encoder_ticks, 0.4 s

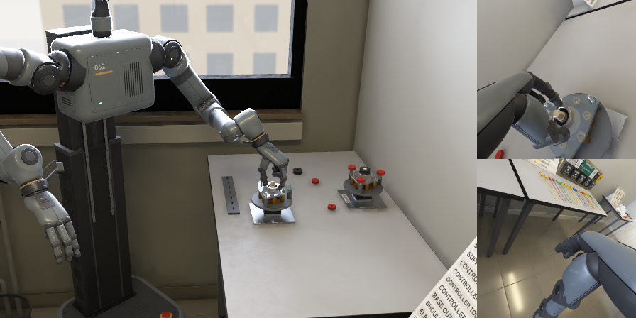R joints -10 116 -38 124 6 -15 102, 442 -405 158, 0 0 -100, 100 0 0, 96, tips 17 -13 122, 29 106 123, 6 107 125, -18 107 121. L joints -1 39 -20 117 8 -75 55, 521 302 111, 0 -1 -100, -93 -36 1, 21, tips 16 -20 124, 26 -71 124, 6 -44 68, -13 -41 61. Torso joints 740. Base. Camera 1541 -894 883, -64 65 -40, 71 71 1
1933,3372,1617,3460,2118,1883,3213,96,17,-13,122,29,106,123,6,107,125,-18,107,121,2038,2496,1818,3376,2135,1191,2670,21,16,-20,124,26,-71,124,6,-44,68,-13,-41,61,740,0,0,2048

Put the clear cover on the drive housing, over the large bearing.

1931,3371,1620,3460,2122,1882,3209,96,17,-13,122,29,106,124,6,107,125,-18,107,121,2038,2496,1818,3375,2136,1190,2670,18,17,-22,124,26,-70,125,6,-44,69,-13,-41,60,740,0,0,2048
